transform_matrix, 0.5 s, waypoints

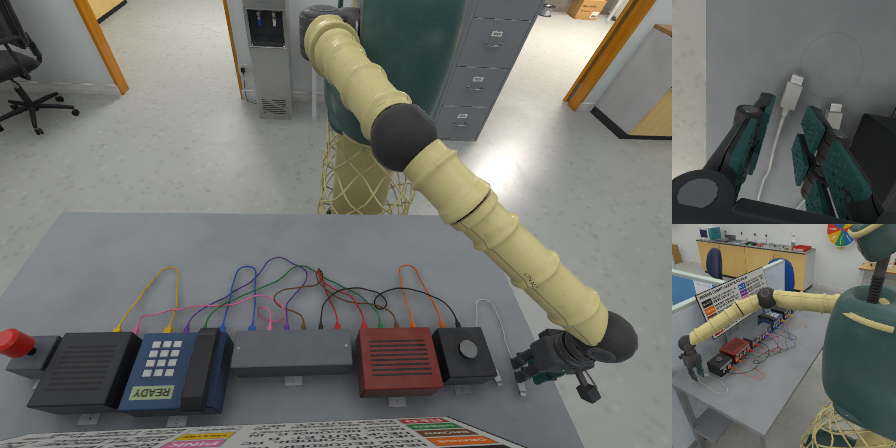R 854 260 873, -1 0 -100, -10 -100 0, 29. Base. Camera 1024 -234 1593, -64 7 -77, 3 100 6
matrix: 0.995 -0.098 -0.010 0.854 -0.098 -0.995 0.002 0.260 -0.010 -0.001 -1.000 0.873; gripper: 0.029
base: 0.000 0.000 0.000

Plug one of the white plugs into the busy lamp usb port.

matrix: 0.996 -0.090 -0.001 0.854 -0.090 -0.996 0.001 0.260 -0.001 -0.001 -1.000 0.863
base: 0.000 0.000 0.001
